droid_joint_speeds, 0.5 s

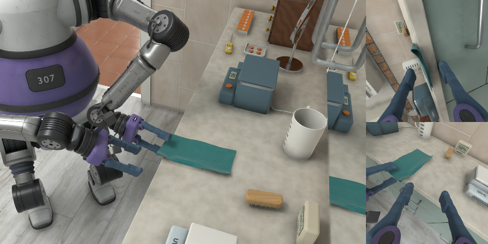R joints 79 10 -83 69 -85 35 -20, 620 127 932, 30 79 -53, 94 -35 0, 60. L joints 98 16 -137 108 38 -108 59, 528 254 851, 68 68 -26, -18 -18 -97, 54. Torso joints 167. Camera 1182 -81 1599, -64 39 -66, 47 88 7

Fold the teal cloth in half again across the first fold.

[0.00, 0.00, 0.00, 0.00, 0.00, 0.00, 0.00, 0.40, 0.07, 0.05, 0.02, 0.03, 0.00, 0.02, -0.06, 0.46, 0.000]
